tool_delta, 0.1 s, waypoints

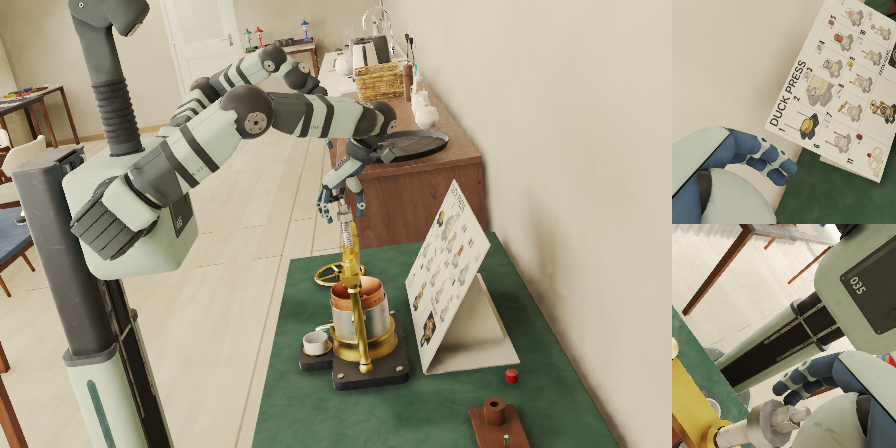R -50 436 1233, 0 100 0, -99 0 -11, 50, tips 13 8 104, 20 70 106, 5 71 105, -9 34 55. L -47 379 1603, 0 100 0, -90 0 43, 44, tips 13 -11 105, 20 -67 105, 6 -68 105, -8 -34 56. Base. Camera 759, -5 34 94, 99 15 0

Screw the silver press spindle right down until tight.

R499500501500500500489t500506500i500495500m500495500r500500500 L499500500500500501500t501500500m500500500r500500500 B500500500
